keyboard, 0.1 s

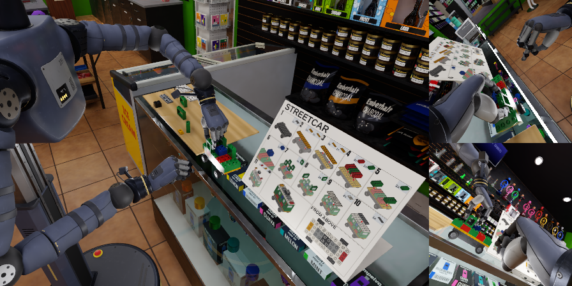R -74 601 698, 77 50 39, 45 -87 23, 0, tips 21 44 80, 18 47 124, 6 43 74, -10 40 66, -22 39 60. L -12 589 831, -1 100 -1, -47 1 88, 15, tips 15 -26 124, 16 -66 125, 7 -45 63, -10 -43 56, -22 -42 51. Base. Camera 674, 0 58 82, 100 0 0

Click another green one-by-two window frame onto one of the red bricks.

L> d1 x15
